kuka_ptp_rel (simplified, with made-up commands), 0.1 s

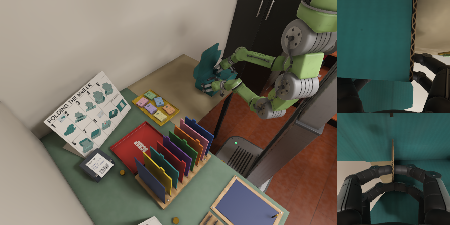R joints 0 -28 43 70 12 -57 -69, 530 -209 835, 59 -4 -81, 7 100 0, 0, tips 18 -8 131, 18 6 130, -18 6 129, -18 -5 129. L joints -40 -23 25 73 -50 -39 -4, 499 6 844, 87 -10 -48, 9 100 -4, 48, tips 18 30 131, 18 -34 132, -18 -29 131, -18 29 131. Torso joints 813. Base. Camera 61 930 1680, 42 -50 -76, -76 -64 0

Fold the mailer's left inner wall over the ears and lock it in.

L: PTP_REL {A1 0.49, A2 -0.50, A3 1.63, A4 -0.66, A5 4.90, A6 -1.16, A7 -3.76}
L: GRIP(41.8)
L: SET_thumb({thumb_x 0.0, thumb_y -2.9, thumb_z 0.0})
L: SET_middle({middle_x 0.0, middle_y 1.7, middle_z 0.0})
L: SET_ring({ring_x 0.0, ring_y -1.8, ring_z 0.0})
